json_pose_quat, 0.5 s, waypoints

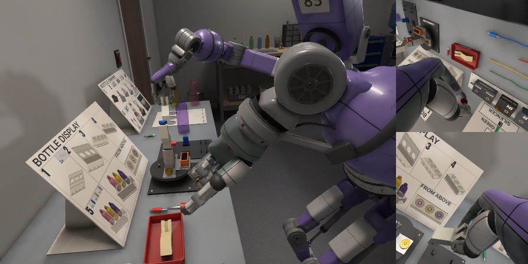R 620 -148 1094, 0 2 -100, 100 2 0, 11, tips 16 28 124, 16 63 125, 6 44 63, -10 43 56. L 522 445 1117, 77 37 -52, -1 82 58, 1, tips 15 -35 124, 16 -59 126, 7 -44 66, -10 -42 59. Base. Camera 504 721 1354, 0 -91 -41, -100 3 -7
{"right": {"position": [0.620, -0.148, 1.094], "rotation": [0.008, -0.700, -0.715, -0.008], "gripper": 0.011, "thumb": [0.016, 0.028, 0.124], "index": [0.016, 0.063, 0.125], "middle": [0.006, 0.044, 0.063], "ring": [-0.010, 0.043, 0.056]}, "left": {"position": [0.522, 0.445, 1.117], "rotation": [0.404, 0.125, 0.864, 0.274], "gripper": 0.001, "thumb": [0.015, -0.035, 0.124], "index": [0.016, -0.059, 0.126], "middle": [0.007, -0.044, 0.066], "ring": [-0.010, -0.042, 0.059]}, "base": [0.000, 0.000, 0.000]}

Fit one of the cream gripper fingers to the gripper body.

{"right": {"position": [0.613, -0.062, 1.095], "rotation": [0.008, -0.700, -0.714, -0.007], "gripper": 0.000, "thumb": [0.017, 0.043, 0.120], "index": [0.018, 0.048, 0.120], "middle": [0.006, 0.045, 0.063], "ring": [-0.010, 0.043, 0.055]}, "left": {"position": [0.522, 0.446, 1.117], "rotation": [0.404, 0.127, 0.865, 0.270], "gripper": 0.000, "thumb": [0.015, -0.041, 0.123], "index": [0.016, -0.053, 0.124], "middle": [0.007, -0.044, 0.065]}, "base": [0.001, -0.001, -0.001]}
